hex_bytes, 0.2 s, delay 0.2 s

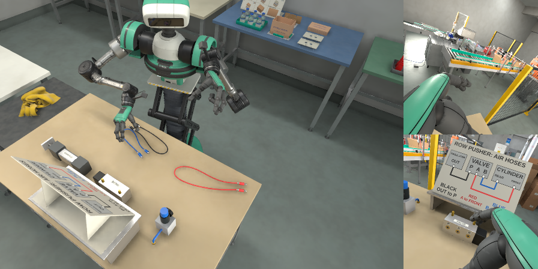R -313 968 858, 23 88 -41, -49 -26 -83, 96, tips 15 -12 123, 24 105 124, 6 106 125, -10 40 66, -22 39 59. L 33 621 706, -53 46 -72, -77 10 63, 96, tips 15 12 123, 23 -106 124, 6 -106 125, -10 -40 66, -21 -39 59. Base. Camera 1184, 3 74 67, 100 -4 0

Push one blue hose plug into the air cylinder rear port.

6BB7078B78F97739A2000800800800800800800800800800800800800800800800800800800800800800000800800800800800800800800800800800800800800800800800800
